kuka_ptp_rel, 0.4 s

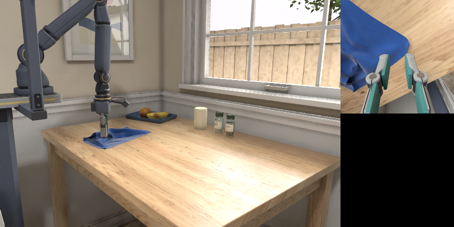R joints 13 44 -3 141 -22 -5 41, 348 -68 67, 0 0 -100, -57 -82 0, 22. Camera -161 -1115 381, 62 76 -20, 77 -63 0

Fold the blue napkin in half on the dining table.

PTP_REL {A1 -13.56, A2 -0.81, A3 1.31, A4 -1.44, A5 6.53, A6 2.43, A7 4.17}
GRIP(25.7)
